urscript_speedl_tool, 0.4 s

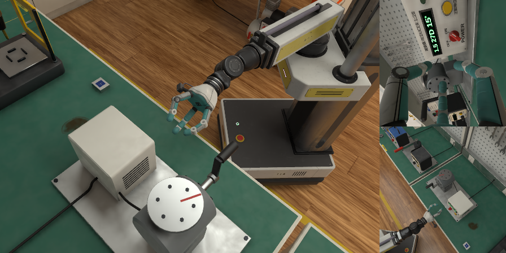R 5 670 473, -61 15 -78, 60 73 -33, 50, tips 0 -33 147, 29 17 146, -28 16 146. Camera 785, 4 82 58, 100 -5 0

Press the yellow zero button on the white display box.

speedl(in_tool([0.165, -0.053, 0.045, -0.22, 0.26, -1.59]), a=5)
rq_move(166)
set_thumb([0.000, 0.000, 0.000])
set_index([0.000, 0.000, 0.000])
set_middle([0.000, 0.000, 0.000])
